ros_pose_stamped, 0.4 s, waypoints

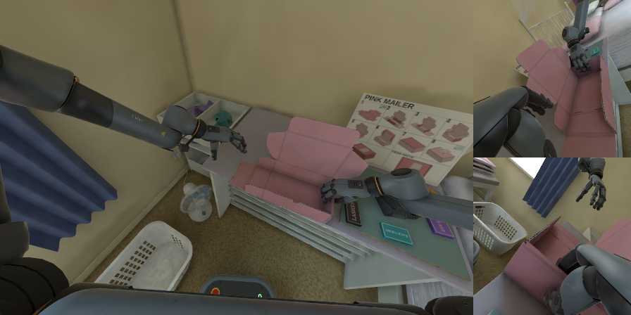R 428 -340 799, 4 13 -99, 30 94 14, 3, tips 17 40 122, 25 60 124, 6 60 123, -14 59 120. L 544 55 922, 6 -25 -97, -22 94 -26, 96, tips 16 13 122, 29 -106 123, 6 -107 125, -18 -107 121. Base. Head 3 48. Camera 129 4 1362, 67 4 -74, 5 -100 0
right_pose: {position: {x: 0.4276, y: -0.3396, z: 0.7988}, orientation: {x: 0.154, y: 0.986, z: 0.069, w: 0.009}}
right_gripper: {position: 0.0033}
right_thumb: {thumb_x: 0.0169, thumb_y: 0.0400, thumb_z: 0.1219}
right_index: {index_x: 0.0247, index_y: 0.0600, index_z: 0.1243}
right_middle: {middle_x: 0.0056, middle_y: 0.0596, middle_z: 0.1231}
right_ring: {ring_x: -0.0136, ring_y: 0.0588, ring_z: 0.1200}
left_pose: {position: {x: 0.5442, y: 0.0555, z: 0.9225}, orientation: {x: -0.113, y: 0.985, z: -0.131, w: 0.016}}
left_gripper: {position: 0.0960}
left_thumb: {thumb_x: 0.0165, thumb_y: 0.0126, thumb_z: 0.1219}
left_index: {index_x: 0.0291, index_y: -0.1064, index_z: 0.1233}
left_middle: {middle_x: 0.0056, middle_y: -0.1072, middle_z: 0.1247}
left_ring: {ring_x: -0.0180, ring_y: -0.1072, ring_z: 0.1210}
base: {forward: 0.0000, left: 0.0000, turn_left: 0.000}
head: {pan: 0.052, tilt: 0.839}

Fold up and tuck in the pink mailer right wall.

right_pose: {position: {x: 0.4252, y: -0.3383, z: 0.8009}, orientation: {x: 0.154, y: 0.986, z: 0.069, w: 0.009}}
right_gripper: {position: 0.0002}
right_thumb: {thumb_x: 0.0203, thumb_y: 0.0680, thumb_z: 0.1080}
right_index: {index_x: 0.0227, index_y: 0.0400, index_z: 0.1153}
right_middle: {middle_x: 0.0056, middle_y: 0.0517, middle_z: 0.1197}
right_ring: {ring_x: -0.0138, ring_y: 0.0551, ring_z: 0.1183}
left_pose: {position: {x: 0.5443, y: 0.0555, z: 0.9225}, orientation: {x: -0.113, y: 0.985, z: -0.131, w: 0.016}}
left_thumb: {thumb_x: 0.0165, thumb_y: 0.0129, thumb_z: 0.1221}
left_index: {index_x: 0.0293, index_y: -0.1065, index_z: 0.1233}
left_middle: {middle_x: 0.0056, middle_y: -0.1074, middle_z: 0.1247}
left_ring: {ring_x: -0.0177, ring_y: -0.1073, ring_z: 0.1211}
head: {pan: 0.055, tilt: 0.838}
